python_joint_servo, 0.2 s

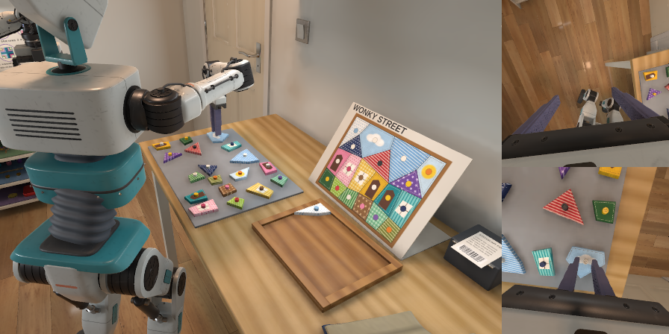R joints 94 29 -106 64 -80 79 -92, 585 -229 824, 0 0 -100, 82 58 0, 30. L joints 117 65 -84 121 -64 110 -89, 332 279 1045, 0 0 -100, 50 -87 0, 128. Torso joints 302. Base. Camera -713 -571 1451, 85 13 -52, 15 -99 0
right.servo_j([1.636, 0.512, -1.854, 1.121, -1.404, 1.371, -1.604])
right.gripper.move(0.030)
left.servo_j([2.042, 1.142, -1.466, 2.116, -1.110, 1.913, -1.552])
left.gripper.move(0.128)
torso.move(0.302)
base.move(0.000, 0.000, 0.000)

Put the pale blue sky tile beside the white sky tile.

right.servo_j([1.620, 0.511, -1.857, 1.121, -1.413, 1.355, -1.606])
